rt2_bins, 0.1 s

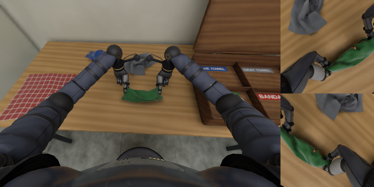R 484 -108 65, -71 9 -70, 71 4 -71, 0, tips 14 34 125, 24 49 125, 6 51 126, -10 43 56, -22 42 51. L 492 84 65, -71 -6 -70, -70 8 71, 0, tips 15 -40 124, 24 -55 126, 6 -53 125, -10 -42 58, -21 -41 53. Base. Head 0 58. Camera 119 0 621, 53 0 -85, 0 -100 0

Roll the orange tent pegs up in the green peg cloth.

0 125 128 127 128 128 128 255 128 128 128 128 128 128 128 128 128 128 128 128 128 128 128 125 128 127 126 126 128 254 128 128 128 128 128 128 128 128 128 128 128 128 128 128 128 128 128 128 128 128
